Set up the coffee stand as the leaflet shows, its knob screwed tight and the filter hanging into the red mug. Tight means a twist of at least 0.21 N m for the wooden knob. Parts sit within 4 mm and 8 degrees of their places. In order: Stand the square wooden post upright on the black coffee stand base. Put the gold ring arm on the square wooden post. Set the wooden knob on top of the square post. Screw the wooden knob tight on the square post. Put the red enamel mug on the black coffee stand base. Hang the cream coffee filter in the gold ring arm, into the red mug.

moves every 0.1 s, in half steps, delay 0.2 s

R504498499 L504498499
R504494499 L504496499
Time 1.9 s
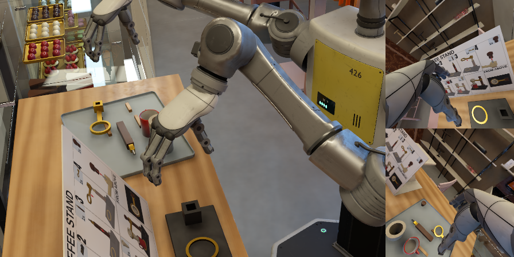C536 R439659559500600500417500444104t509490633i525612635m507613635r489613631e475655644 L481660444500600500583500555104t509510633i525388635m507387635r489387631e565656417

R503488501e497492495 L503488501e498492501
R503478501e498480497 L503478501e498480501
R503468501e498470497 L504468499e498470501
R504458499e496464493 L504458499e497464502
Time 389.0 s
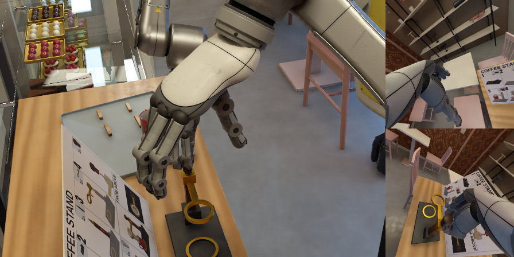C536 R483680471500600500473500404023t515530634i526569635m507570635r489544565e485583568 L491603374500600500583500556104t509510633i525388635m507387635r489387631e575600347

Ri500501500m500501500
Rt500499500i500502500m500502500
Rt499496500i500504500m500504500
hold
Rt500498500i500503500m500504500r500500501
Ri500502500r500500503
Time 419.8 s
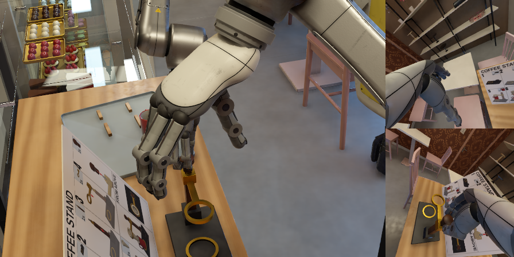C536 R483680471500600500473500404027t515528634i525571635m507571635r489543565e485583568 L491603374500600500583500556104t509510633i525388635m507387635r489387631e575600347

Rm500504500
Rm500504500r500500501
Ri500502500m500502500r500500504
Rr500500505
Rt500499500i500502500m500501500
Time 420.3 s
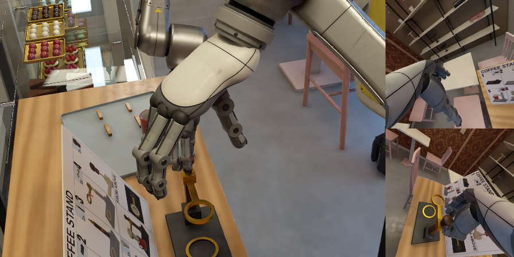C536 R483680471500600500473500404033t515526634i525574635m507576635r489543566e485583568 L491603374500600500583500556104t509510633i525388635m507387635r489387631e575600347

Rr500500503
hold
Rt500503500i500498500m500496500
Rt501504501i500497501m500495500
Rm500495500
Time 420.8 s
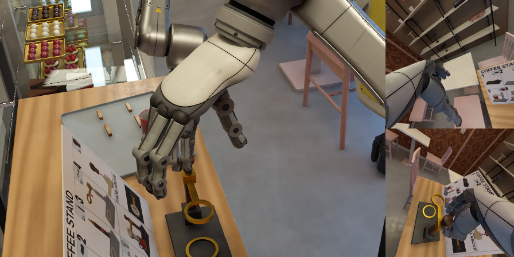C536 R483680471500600500473500404035t514525634i525576635m507576635r489543571e485583568 L491603374500600500583500556104t509510633i525388635m507387635r489387631e575600347

Rt501504500i500496500m500495500
Rt500501500i500499500m500499500
Rt501508498i500496499m500497499r500500499
Rt501515496i499494498m500494497r500500497
Rt501511497i499495499m500496498
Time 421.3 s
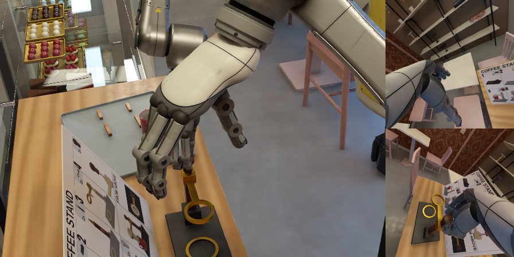C536 R483680471500600500473500404027t515529635i525572635m507571636r489543571e485583568 L491603375500600500583500556104t509510633i525388635m507387635r489387631e575600347

Rt501511497m500495498r500500497
Rt501513497i500496499m500494498r500500497
Rt501515496i499494498m500493497r500500497
Rt501515496r500500497
Rt501515496i499493499m500492498r500501497
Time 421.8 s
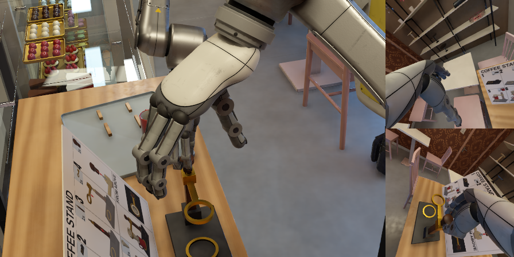C536 R483680471500600500473500404023t515531634i525570635m507570635r489543567e485583568 L491603375500600500583500556104t509510633i525388635m507387635r489387631e575600347

Rt500508498i500497499m500496499r500500499
Rt500501500i501500500m500501500r500500502
Rt500499500i500501500
Ri500501500m500501500
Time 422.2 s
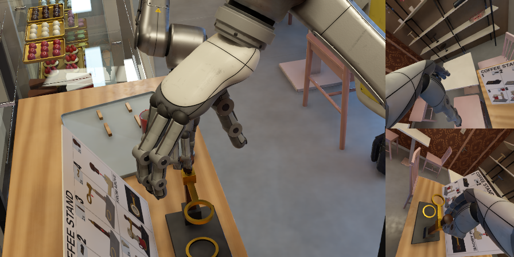C536 R483680471500600500473500404023t515531634i525570635m507570635r489544564e485583568 L491603375500600500583500556104t509510633i525388635m507387635r489387631e575600347

Rt500499500i500501500m500501500
Ri500502500m500502500
Rt499497500i500504500m500504500
Rt499496499
hold
Rt500498500i500501500m500502500r500500502
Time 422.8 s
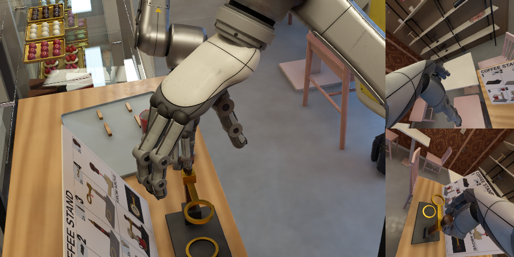C536 R483680471500600500473500404030t515527634i526573635m507574635r489544566e485583568 L491603374500600500583500556104t509510633i525388635m507387635r489387631e575600347

Ri500501500r500500504
Ri500502500r500500504
Rr500500503
hold
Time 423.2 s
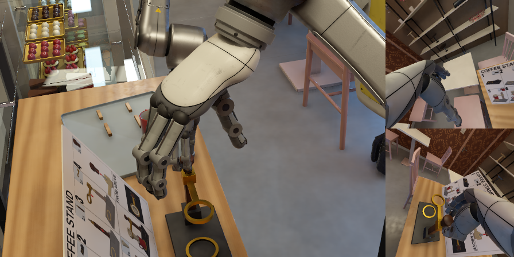C536 R483680471500600500473500404035t514524634i526575635m507576635r489543569e485583568 L491603374500600500583500556104t509510633i525388635m507387635r489387631e575600347

Rt501504500i500497500m500497500r500500501
Rt501505500m500495500
Rt501505500i500496500
Rt501504500i500496500m500495500
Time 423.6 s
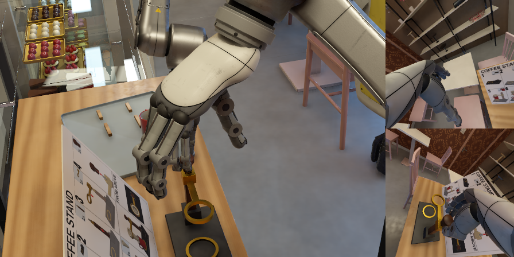C536 R483680471500600500473500404031t515527634i526574635m507574635r489543571e485583568 L491603374500600500583500556104t509510633i525388635m507387635r489387631e575600347

Rt500499500
Ri500496500
Rt501508498i499499500m500497499r500500499
Rt501515497i499497499m499495498r500500497
Rt501512497i499498499m500496498
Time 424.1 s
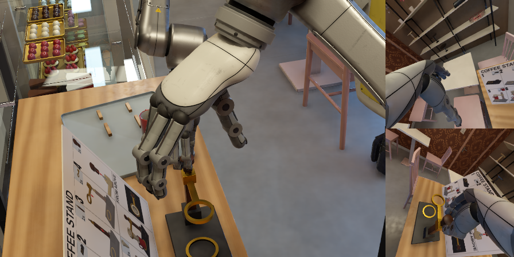C536 R483680471500600500473500404026t515528634i526570635m507570635r489543571e485583568 L491603374500600500583500556104t509510633i525388635m507387635r489387631e575600347

Rt501512497i500496499m500495498r500500497
Rt501513496i499494498m500493497r500500497
Rt500506499i500497500m500496499r500500499
Rt500499500i499500500m499500500r500500502
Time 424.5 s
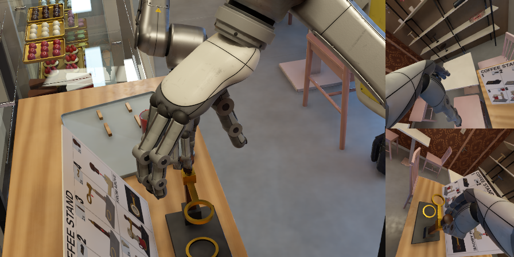C536 R483680471500600500473500404023t515531634i525570635m507570635r489544567e485583568 L491603375500600500583500556104t509510633i525388635m507387635r489387631e575600347

Ri500501500m500501500r500500502
Rt500499500i500502500m500501500
Rm500501500
Rt500499500i500502500m500502500
Rt499497500i500504500m500504500
Rt499496500i500503500
Rt500498500m500503500
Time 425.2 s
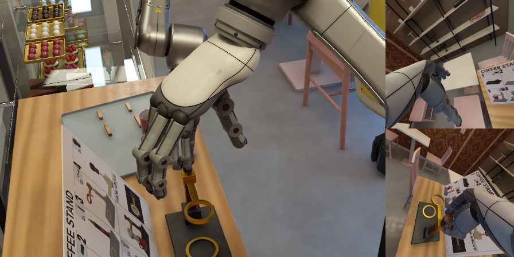C536 R483680471500600500473500404028t515528634i525572635m507572635r489543569e485583568 L491603374500600500583500556104t509510633i525388635m507387635r489387631e575600347

Rt500499500i500501500m500502500r500500502
Ri500501500
Rt500499500r500500502
Ri500501500
Rr500500501
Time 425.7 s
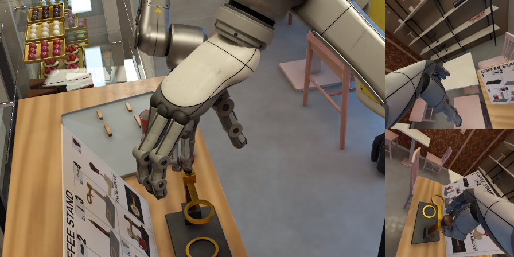C536 R483680471500600500473500404035t514525634i525576635m507576635r489543571e485583568 L491603374500600500583500556104t509510633i525388635m507387635r489387631e575600347

Rt501504500i500497500m500497500
Ri500496500m500495500
Rt501504500
Rt501504500i500496500m500495500
Ri500496500
Ri500499500m500499499
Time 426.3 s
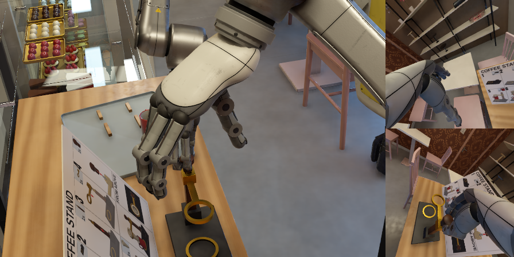C536 R483680471500600500473500404027t515529634i525572635m507572635r489543571e485583568 L491603375500600500583500556104t509510633i525388635m507387635r489387631e575600347

Rt501512497i499496499m500495498r500500497
Rt502521493i499492497m500491496
Rt502522492i499491497m500490496r500500497
Rt502523493i499489497m499488496r500500497
Rt501515496i499493498m499492497r500500497
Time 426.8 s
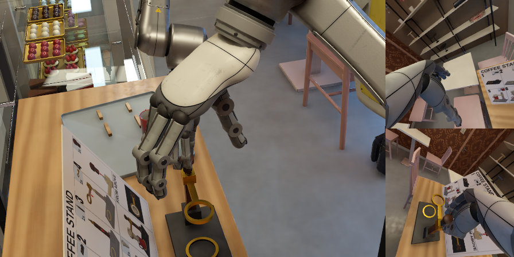C536 R483680471500600500473500404023t515531634i525570635m507570635r489544569e485583568 L491603375500600500583500556104t509510633i525388635m507387635r489387631e575600347

Rt501515496r500500497
Rt501515496i499494499m500493498r500501497
Rt500508498i500497499m500496499r500500499
Rt500501500i501500500m501500500r500500502
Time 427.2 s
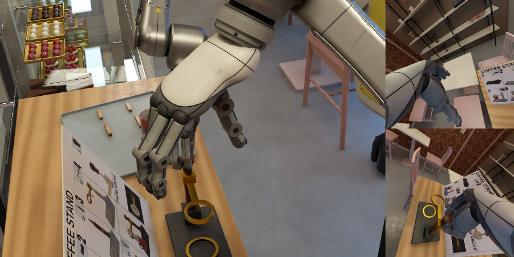C536 R483680471500600500473500404022t515531634i525569635m506569635r489544565e485583568 L491603374500600500583500556104t509510633i525388635m507387635r489387631e575600347

Rt500499500i500501500m500501500
hold
Ri499501500m499501500
Rt500500499i500502500m500501500
Rt499496500i500505500m500505500
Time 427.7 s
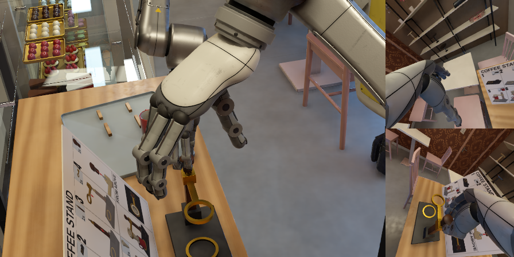C536 R483680471500600500473500404026t515529634i525571635m506571635r489544567e485583568 L491603374500600500583500556104t509510633i525388635m507387635r489387631e575600347

Rt499496500i500504500m500504500
Ri500502500
Ri500501500m500502500r500500502
Ri500501500r500500503
Rr500500504
Ri500501500
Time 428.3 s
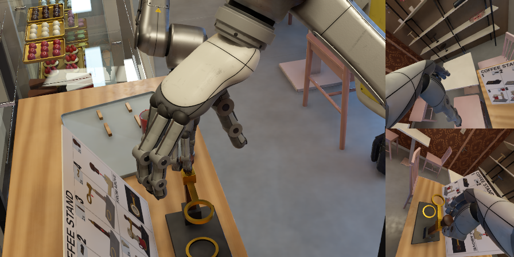C536 R483680471500600500473500404034t514525634i526575635m506576635r489544568e485583568 L491603374500600500583500556104t509510633i525388635m507387635r489387631e575600347

Rm501500500
Rt501503500i500498500m501497500
Rt501505500i500496500m500495500
Rm500495500
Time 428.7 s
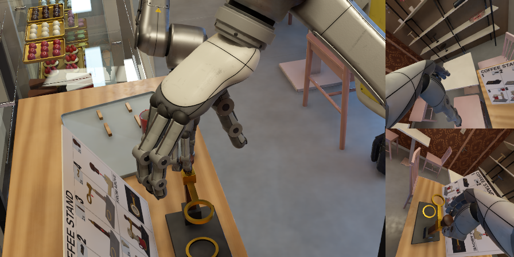C536 R483680471500600500473500404035t514525634i526576635m507576635r489544571e485583568 L491603375500600500583500556104t509510633i525388635m507387635r489387631e575600347

Rt501504500i500496500m500495500
Rt500499500i500496500
Rt500504499i500499500m500498499
Rt501512497i499497499m500496498r500500497
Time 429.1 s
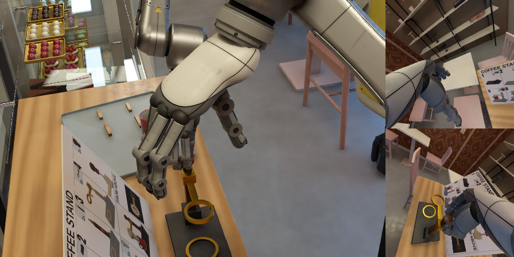C536 R483680471500600500473500404026t515528634i526570635m507570636r489544571e485583568 L491603375500600500583500556104t509510633i525388635m507387635r489387631e575600347

Rt501511497i499498499
Rt501510497r500500497
Rt501512497i500496499m499495498r500500497
Rt501514496i500494498m499493497r500500497
Rt501513496r500500497
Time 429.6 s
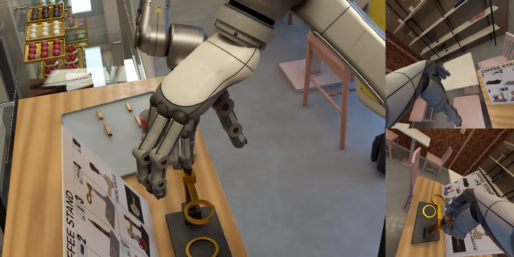C536 R483680471500600500473500404023t515531633i525570635m507570635r489544567e485583568 L491603375500600500583500556104t509510633i525388635m507387635r489387631e575600347

Rt501515496i499494498m500492497r500501497
Rt500507498i499497499m500496499r500500499
Rt500500501i500501500m500501500r500500502
Rt500499500
Ri500501500m500501500
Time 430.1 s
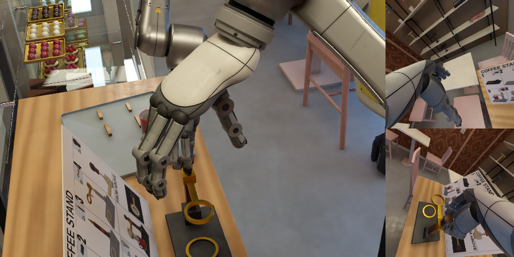C536 R483680471500600500473500404022t515531633i526570634m506570634r489544564e485583568 L491603375500600500583500556104t509510633i525388635m507387635r489387631e575600347

Rt500500499i500501500m500501500
Rt500499499i500502500m500502500
Rt500498500i500503500m500503500
Rt500498500
hold
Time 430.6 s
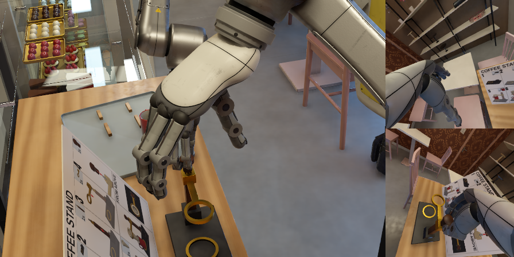C536 R483680471500600500473500404029t515528633i526572634m506573635r489544566e485583568 L491603374500600500583500556104t509510633i525388635m507387635r489387631e575600347

Ri500502500m500502500r500499502
Rt500499501i500502501r500499504
Rt500498501i500502501m500502501
Rr500500503
hold
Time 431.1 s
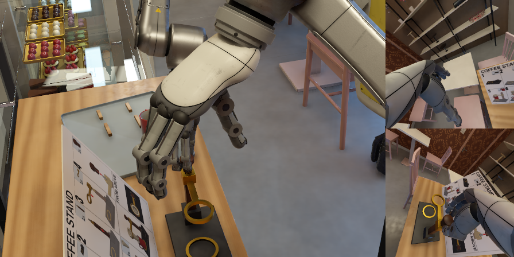C536 R483680471500600500473500404034t515526634i526576635m506576635r489543570e485583568 L491603374500600500583500556104t509510633i525388635m507387635r489387631e575600347

Rt501504500i500497500m500497500
Rt501505500i500495500m500494500
Rt501505500i500495500
Rt501504500i500495500m500495500
Rt500502499i500499499m500499499
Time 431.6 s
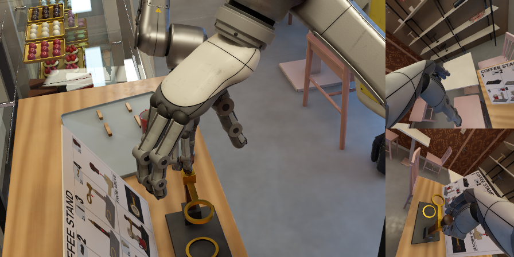C536 R483680471500600500473500404028t515529634i526573635m506572636r489543571e485583568 L491603375500600500583500556104t509510633i525388635m507387635r489387631e575600347

Rt501511497i499496498m500495497r500501498
Rt502519494i499492497m500492496r500500497
Rt502522493i499491497m500490496r500500497
Rt502522493i499490497r500500497
Rt502522493m500490496r500500497
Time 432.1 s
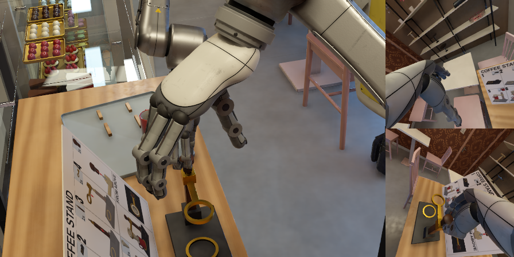C536 R483680471500600500473500404022t516532633i526569634m506570634r489543568e485583568 L491603375500600500583500556104t509510633i525388635m507387635r489387631e575600347

Rt502521493r500500497
Rt501521493i498491498r500501497
Rt501521493r500501497
Rt501511497i499495499m500495498r500500499
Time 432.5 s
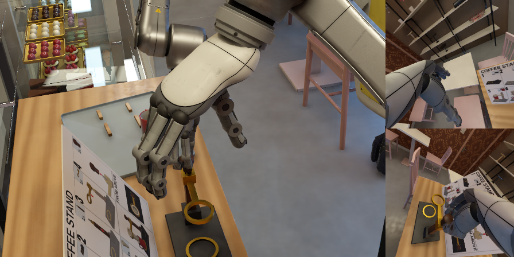C536 R483680471500600500473500404021t516532633i526569634m507570634r489544565e485583568 L491603375500600500583500556104t509510633i525388635m507387635r489387631e575600347

Rt500501500i500500499m500499500r500499502
Rt500499500m500501500
Ri500501500
Rt500500499i500501500m500501499
Ri500502500m500501500
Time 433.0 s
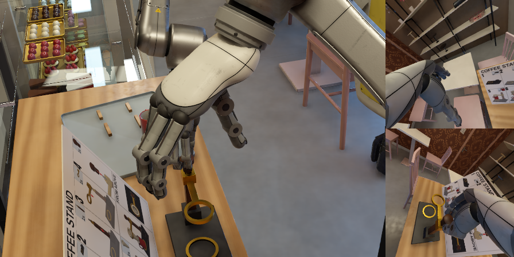C536 R483680471500600500473500404025t515529634i526570634m507571635r489543565e485583568 L491603374500600500583500556104t509510633i525388635m507387635r489387631e575600347

Rt500497500i500504500m500504500
Ri500502500
hold
Rt500498500i500501500r500500502
Ri500502501m500501501r500500504
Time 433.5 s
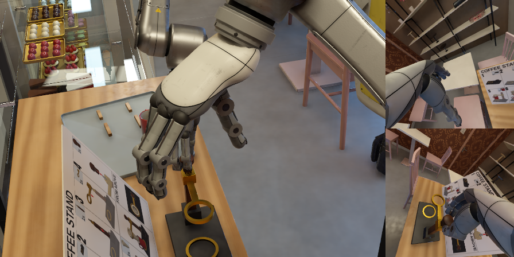C536 R483680471500600500473500404032t515526634i526573634m507575635r489543566e485583568 L491603374500600500583500556104t509510633i525388635m507387635r489387631e575600347

Ri500503501m500501501r500500504
Rt500499501r500500503
Rm500501500r500500502
Rt500502501i500497500m500496500
Rt501506500i500495500m500495500r500500501
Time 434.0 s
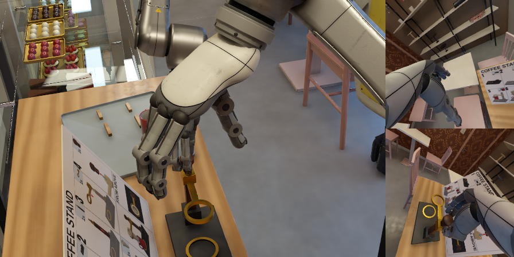C536 R483680471500600500473500404035t514525634i526576635m507576635r489543570e485583568 L491603374500600500583500556104t509510633i525388635m507387635r489387631e575600347

Rt501506500m500495500
Rt501506500i500495500m500496500
Rt500506499i499498500m500498499
Rt501514496i499495498m500494497r500500497
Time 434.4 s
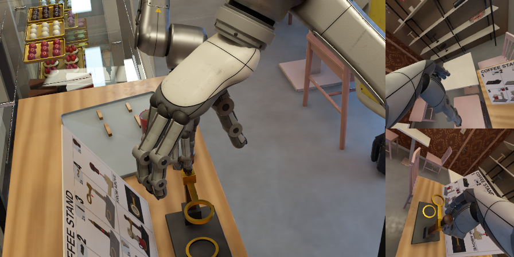C536 R483680471500600500473500404026t515529635i526571635m507571636r489543571e485583568 L491603375500600500583500556104t509510633i525388635m507387635r489387631e575600347

Rt502521493i499492497m499490496
Rt501518494i499493498m500492497r500500497
Rt501518494i499492498m500490497r500500497
Rt501519494i499491498r500500497
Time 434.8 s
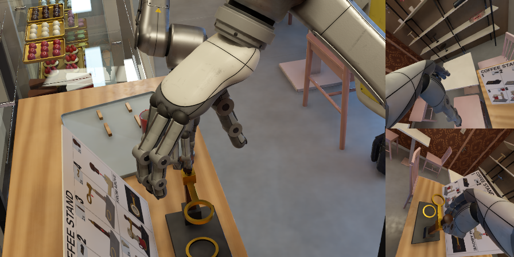C536 R483680471500600500473500404022t516532634i526570635m506570635r489543568e485583568 L491603375500600500583500556104t509510633i525388635m507387635r489387631e575600347

Rt501519494r500500497
Rt501519495r500501497
Rt501518495i498493498m499491497r500501497
Rt500509498i499497499m500496499r500500499
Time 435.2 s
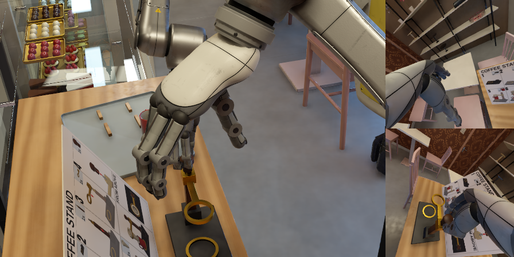C536 R483680471500600500473500404022t515532634i526569635m507570635r489544565e485583568 L491603375500600500583500556104t509510633i525388635m507387635r489387631e575600347

Rt500500499i501500500m501500500r500499502
Ri501500500m500501500
Rt500500499i500501500
Rt500501500m500501500
Rt500499500i500502500m500502500
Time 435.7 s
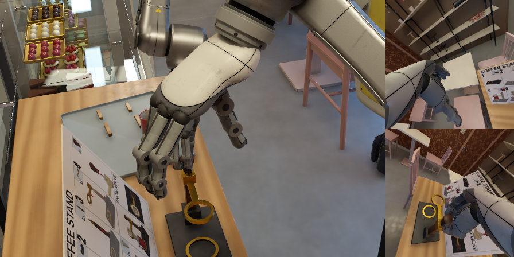C536 R483680471500600500473500404025t515529634i527570635m507571635r489543565e485583568 L491603374500600500583500556104t509510633i525388635m507387635r489387631e575600347

Rt499496500i500505500m500506500
Rt499495500i500505500r500500503
Rt499497500i499504500r500500504
Rr500500504
Ri500501500r500500503
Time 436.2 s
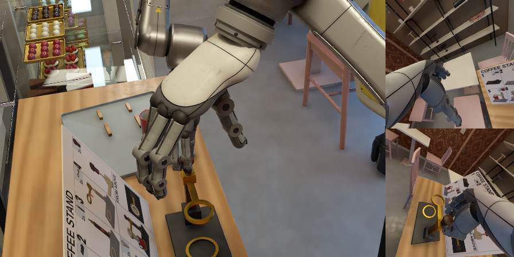C536 R483680471500600500473500404033t515526634i526574635m507576635r489543566e485583568 L491603374500600500583500556104t509510633i525388635m507387635r489387631e575600347

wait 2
Rr500500501
Rt500503500i500497500m500496500
Rt501504500i500496500m500495500
Rt501504500i500496500m500495500
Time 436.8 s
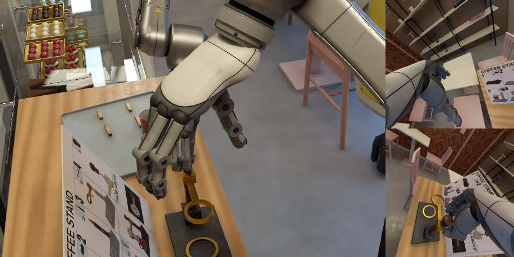C536 R483680471500600500473500404036t514525634i526576635m507577635r489543571e485583568 L491603375500600500583500556104t509510633i525388635m507387635r489387631e575600347

Rt501504500i500496500m500495500
Ri500496500
Rt500499500i500501500m500499500
Rt500507498i499498499m500496498r500500499
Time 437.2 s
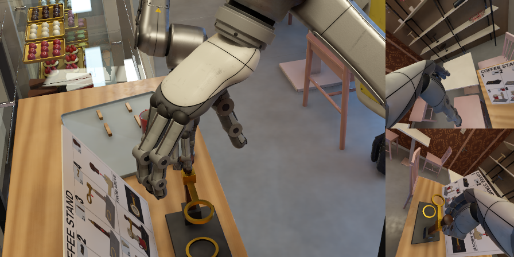C536 R483680471500600500473500404026t515529634i526571635m507571636r489543571e485583568 L491603375500600500583500556104t509510633i525388635m507387635r489387631e575600347

Rt501515496i499494498m500493497r500500497
Rt502520494i499491498m499491496
Rt501519494m499491496r500500497
Rt501516496i499494499m499491497r500500497
Rt501514496m500492497r500500497
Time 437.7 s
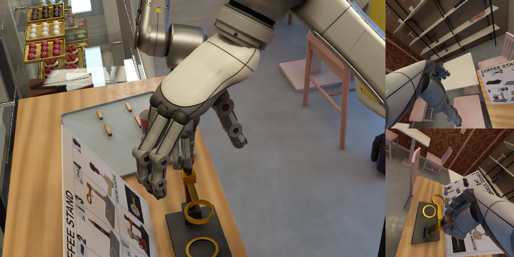C536 R483680471500600500473500404022t515531633i526569635m507569635r489543569e485583568 L491603375500600500583500556104t509510633i525388635m507387635r489387631e575600347

Rt501514496r500500497
Rt501514496r500501497
Rt500513497m500493498r500501497
Rt500507499i499497499m500497499r500500499
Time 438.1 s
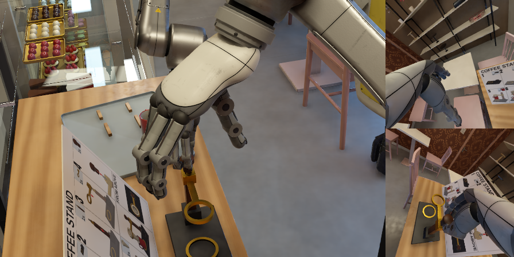C536 R483680471500600500473500404022t515531633i526569635m506569635r489543564e485583568 L491603374500600500583500556104t509510633i525388635m507387635r489387631e575600347

Rt500501500i500500501m500499500r500499502
Rt500500499i500501500m500501500
Rt500500499i500501500
Rt500500499i500501499m500501499
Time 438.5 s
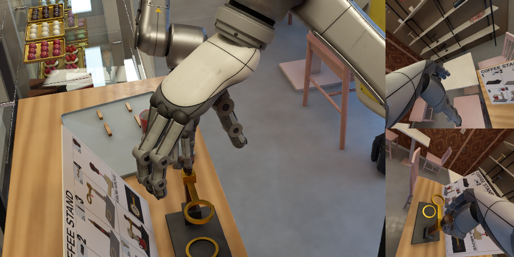C536 R483680471500600500473500404025t515529634i526570636m506570635r489543565e485583568 L491603374500600500583500556104t509510633i525388635m507387635r489387631e575600347

Rt500499500i500502500m500502500
Rt499496500i500504500m500505500
Ri500504500m500504500
Ri500504500m500504500r500500501
Rr500500503
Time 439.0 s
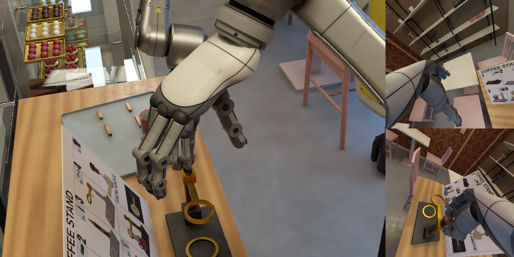C536 R483680471500600500473500404032t515526633i526574635m506574635r489543565e485583568 L491603374500600500583500556104t509510633i525388635m507387635r489387631e575600347

Rr500500504
Rt500500501i500501500r500500504
hold
Rr500500502
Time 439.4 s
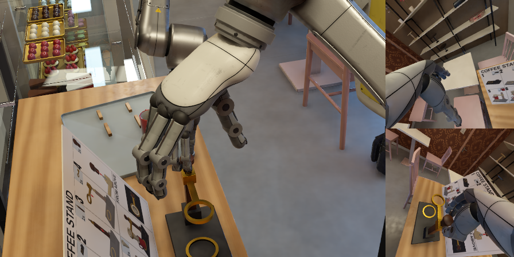C536 R483680471500600500473500404036t514525633i526576635m507576635r489543569e485583568 L491603374500600500583500556104t509510633i525388635m507387635r489387631e575600347

Rt500502500i500497500m500497500
Rt501505500i500496500m500495500
Rt501505500i500496500
Rt501505500i500496500m500495500
Rt500499500i500496500
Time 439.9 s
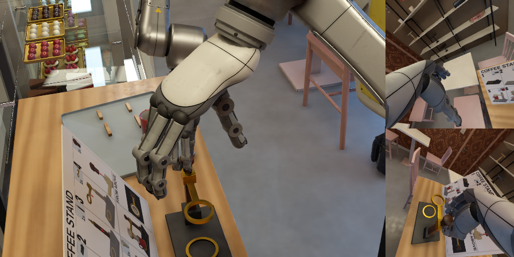C536 R483680471500600500473500404029t515528634i526573635m506573635r489543571e485583568 L491603374500600500583500556104t509510633i525388635m507387635r489387631e575600347

Rt500505499i500499500
Rt501514496i499496498m500495497r500501497
Rt501514497m500496498r500500497
Rt501513497i499496499m500495498r500500497
Rt501514496i499495499m500494498r500500497
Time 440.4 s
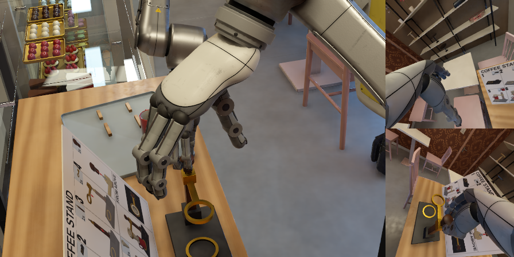C536 R483680471500600500473500404023t515531634i525570635m507570635r489544570e485583568 L491603375500600500583500556104t509510633i525388635m507387635r489387631e575600347

Rt501514496r500500497
Rt501516495i499493498m500492497r500500497
Rt501515496r500501497
Rt500508498i500496499m500496498r500500499
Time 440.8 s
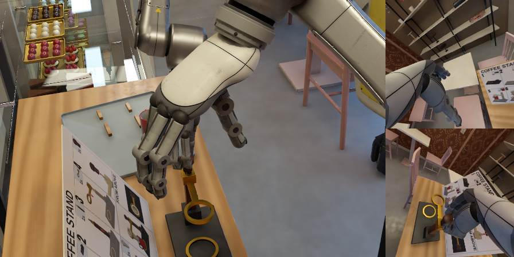C536 R483680471500600500473500404022t515532634i525570635m507570635r489543566e485583568 L491603375500600500583500556104t509510633i525388635m507387635r489387631e575600347

Rt500499500i500501500m500501500r500500502
hold
Ri500501500m500501500
Rt500500499i500501500m500501500
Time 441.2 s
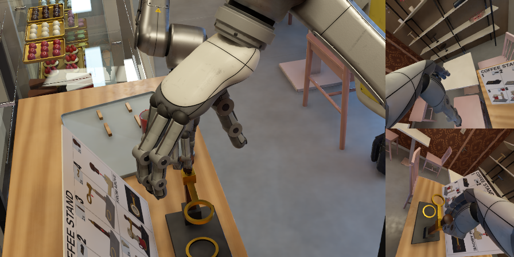C536 R483680471500600500473500404025t515530634i525571635m507571635r489544566e485583568 L491603374500600500583500556104t509510633i525388635m507387635r489387631e575600347

Ri500502500m500502500
Rt500497500i500504500m500504500
Rt499497500i500503500
Ri500501500
Ri500501500m500501500r500500502
Rt500499500m500501500r500500503
